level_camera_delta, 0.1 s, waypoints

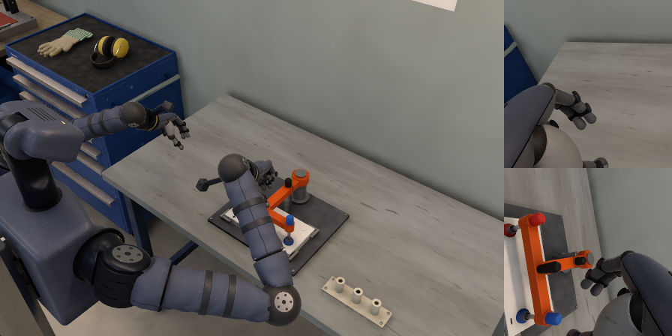R 23 928 955, 44 90 0, 2 -1 100, 50, tips 15 14 124, 24 79 125, 6 79 125, -10 41 65, -22 40 59. L -239 988 1269, 45 89 -6, -13 0 -99, 42, tips 15 -18 124, 23 -75 125, 6 -76 125, -10 -40 66, -21 -39 60. Base. Camera 1172, -1 66 75, 100 1 0

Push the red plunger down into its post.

R515493476499505499499t500500500i500500500m500500500r500499501l500500500 L501500500500500500500t500501500i500500500m499500500r500500499l501500500 B501500501
